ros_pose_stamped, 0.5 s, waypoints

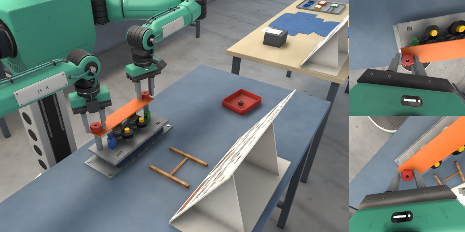R 456 -151 142, 1 0 -100, 49 87 0, 39. L 455 87 140, 1 0 -100, -31 -95 0, 39. Base. Camera 1102 -624 713, -48 66 -57, 81 59 -1
right_pose: {position: {x: 0.4560, y: -0.1511, z: 0.1417}, orientation: {x: 0.251, y: 0.968, z: 0.000, w: 0.007}}
right_gripper: {position: 0.0395}
left_pose: {position: {x: 0.4546, y: 0.0871, z: 0.1405}, orientation: {x: 0.987, y: -0.159, z: 0.005, w: 0.001}}
left_gripper: {position: 0.0392}
base: {forward: 0.0000, left: 0.0000, turn_left: 0.000}

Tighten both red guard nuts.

right_pose: {position: {x: 0.4566, y: -0.1514, z: 0.1425}, orientation: {x: -0.303, y: 0.953, z: -0.001, w: 0.003}}
left_pose: {position: {x: 0.4552, y: 0.0861, z: 0.1410}, orientation: {x: 0.921, y: 0.390, z: 0.005, w: -0.001}}
base: {forward: -0.0001, left: 0.0001, turn_left: 0.000}
